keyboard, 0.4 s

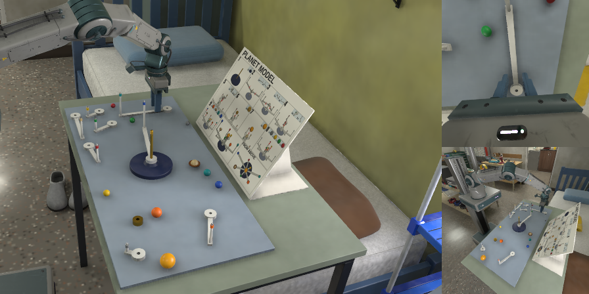R -147 829 1465, 0 100 0, -40 0 92, 30. Base. Camera 865, 5 56 83, 100 -9 0

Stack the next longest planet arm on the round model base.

> f8
